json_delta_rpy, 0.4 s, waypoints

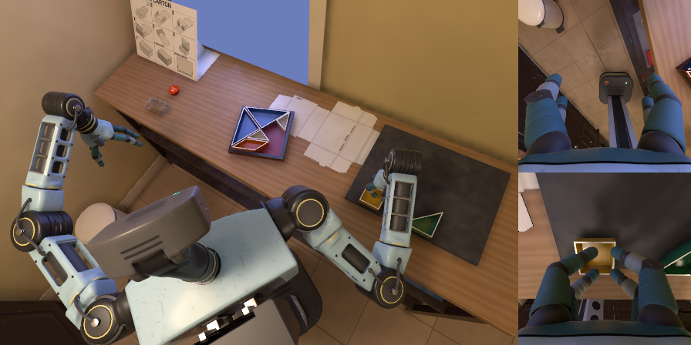R 59 -526 74, 0 0 -100, -87 -49 0, 16, tips 18 -16 131, 19 16 131, -19 16 131, -19 -16 131. L 559 149 269, 0 0 -100, 0 -100 0, 112, tips 19 66 131, 19 -66 131, -19 -66 131, -19 66 131. Base. Camera -87 -140 963, 43 -8 -90, -47 -87 -15

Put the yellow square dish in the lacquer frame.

{"right": {"position": {"x": -20.4, "y": 1.1, "z": -7.6}, "rotation": {"roll": 0.1, "pitch": 0.1, "yaw": -0.7}, "index": {"index_x": 0.0, "index_y": 0.3, "index_z": 0.1}, "middle": {"middle_x": 0.0, "middle_y": -0.2, "middle_z": -0.8}, "ring": {"ring_x": 0.0, "ring_y": -0.8, "ring_z": -0.5}}, "left": {"position": {"x": 0.1, "y": 0.2, "z": -0.1}, "rotation": {"roll": 0.0, "pitch": -0.1, "yaw": 0.0}}}
